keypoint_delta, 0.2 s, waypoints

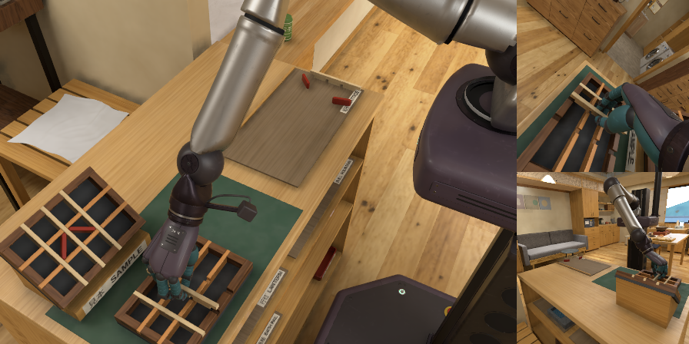R -132 762 437, -2 100 -1, -45 -2 -89, 5, tips 15 37 125, 24 58 125, 6 56 126, -10 42 59, -22 40 54. Base. Camera 810, 0 73 69, 100 0 0

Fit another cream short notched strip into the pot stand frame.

R500503501498500495502500503t500505499i500497499m500496498r500500501l500499500 B500500500
